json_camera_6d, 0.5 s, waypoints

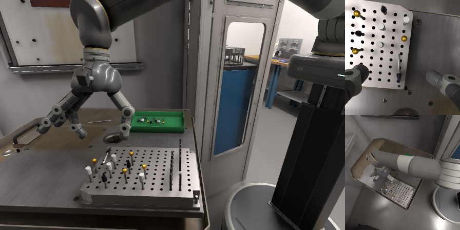R -189 43 470, -4 98 20, -100 -3 -4, 84, tips 0 -62 176, 30 124 157, 0 45 175, -30 125 157. Base. Camera 359, 0 -91 -41
{"arm": {"position": [-0.189, 0.043, 0.470], "rotation": [0.034, 0.198, -0.980, -0.999, -0.032, -0.041], "gripper": 0.084, "thumb": [0.000, -0.062, 0.176], "index": [0.030, 0.124, 0.157], "middle": [0.000, 0.045, 0.175], "ring": [-0.030, 0.125, 0.157]}, "base": [0.000, 0.000, 0.000]}

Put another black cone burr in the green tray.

{"arm": {"position": [-0.188, 0.046, 0.479], "rotation": [0.058, 0.333, -0.941, -0.998, 0.005, -0.060], "gripper": 0.046, "thumb": [0.000, -0.043, 0.168], "index": [0.030, 0.124, 0.157], "middle": [0.000, 0.023, 0.160], "ring": [-0.030, 0.125, 0.157]}, "base": [0.001, 0.000, 0.000]}
